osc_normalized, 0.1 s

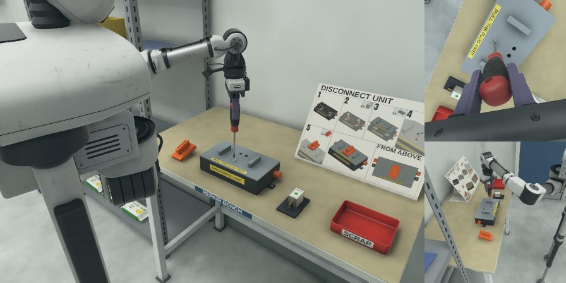R 660 193 247, 0 -1 -100, 48 88 0, 33. Base. Camera 100 -541 649, 47 74 -48, 83 -55 -3

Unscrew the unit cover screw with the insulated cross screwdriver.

[0.003, -0.002, 0.002, -0.001, 0.001, -0.362, 0.57, 0.000, 0.000, 0.000]
